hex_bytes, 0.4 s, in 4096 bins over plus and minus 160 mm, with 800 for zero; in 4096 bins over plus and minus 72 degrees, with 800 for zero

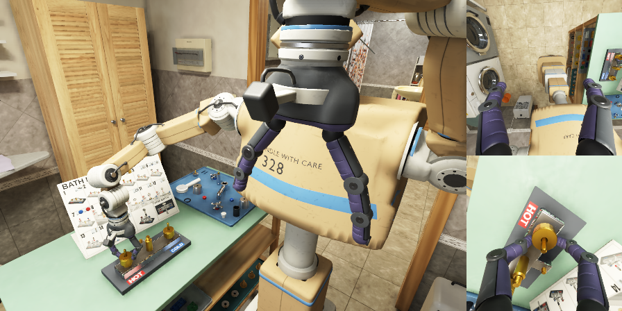R -357 672 665, 1 100 1, -99 0 14, 33, tips 0 -25 146, 0 25 146. L 69 164 243, -1 100 -1, -78 0 63, 126, tips 0 75 146, 0 -74 147. Base. Camera 759, 0 40 91, 100 -1 0

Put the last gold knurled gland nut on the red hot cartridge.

8177FC7FE8007FA615AE38006BD8648009BD8A5804804802800800800000800800800800800800800800800
